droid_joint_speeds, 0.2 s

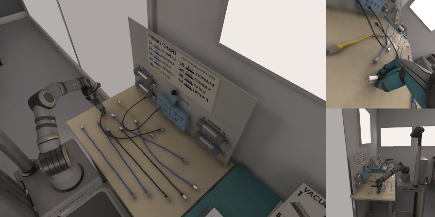R joints -76 59 -41 76 9 77 133, 400 283 15, 7 5 -100, -2 -100 -5, 6, tips 9 31 104, 18 50 105, 3 50 105. Torso joints 569. Base. Camera 106 -616 1058, 43 49 -75, 76 -65 1

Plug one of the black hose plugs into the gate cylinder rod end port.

[0.00, 0.00, 0.00, 0.00, 0.00, 0.00, 0.00, 0.87, -0.007, 0.019, -0.002, 0.000, 0.000, 0.000, -0.001, -0.005, -0.001, 0.000, 0.000, 0.000, 0.00]
